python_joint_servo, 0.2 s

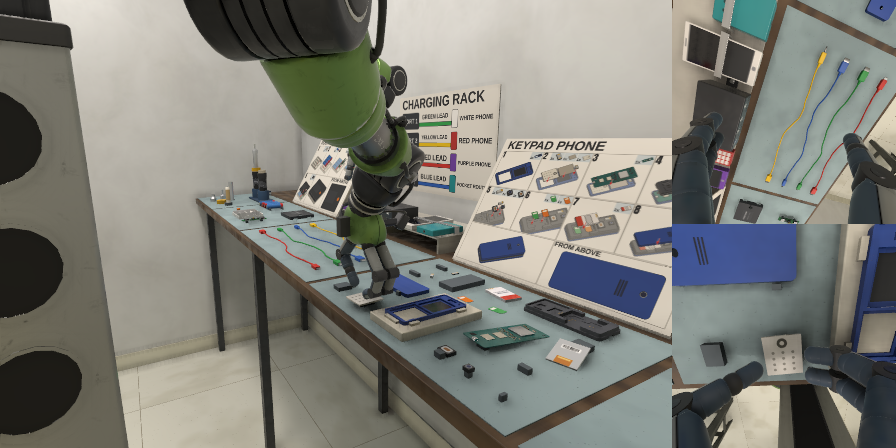R joints -28 -13 86 38 -52 112, 335 -28 23, 0 0 -100, -22 -98 1, 39, tips 0 -29 129, 12 27 131, -12 27 131. L joints 2 48 27 -1 -115 -2, 638 238 187, 0 0 -100, -100 0 0, 126, tips 0 75 145, 12 -74 147, -12 -74 147. Torso joints 816. Base. Camera -132 -477 280, 66 72 -21, 74 -68 -2
right.servo_j([-0.482, -0.229, 1.506, 0.670, -0.904, 1.948])
right.gripper.move(0.039)
right.move_thumb(0.000, -0.029, 0.129)
right.move_index(0.012, 0.027, 0.131)
right.move_middle(-0.012, 0.027, 0.131)
left.servo_j([0.028, 0.840, 0.476, -0.020, -2.014, -0.030])
left.gripper.move(0.126)
left.move_thumb(0.000, 0.075, 0.145)
left.move_index(0.012, -0.074, 0.147)
left.move_middle(-0.012, -0.074, 0.147)
torso.move(0.816)
base.move(0.000, 0.000, 0.000)

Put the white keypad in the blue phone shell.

right.servo_j([-0.484, -0.217, 1.462, 0.687, -0.876, 1.923])
right.move_index(0.012, 0.027, 0.130)
right.move_middle(-0.012, 0.027, 0.130)
